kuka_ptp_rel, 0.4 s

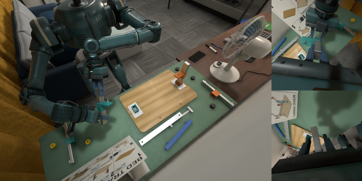R joints 56 37 -41 88 -95 94 89, 515 -163 125, 0 50 -86, -77 -56 -32, 42. L joints 93 5 -84 104 -123 82 40, 448 -124 217, 56 -31 -77, -76 -55 -33, 18. Torso joints 355. Base. Camera 808 -127 697, -48 27 -83, 54 84 -4

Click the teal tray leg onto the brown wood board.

R: PTP_REL {A1 3.66, A2 2.00, A3 1.79, A4 -0.38, A5 3.24, A6 4.23, A7 0.28}
L: PTP_REL {A1 -0.30, A2 0.61, A3 0.75, A4 -0.30, A5 1.11, A6 0.40, A7 0.67}
L: GRIP(0.2)
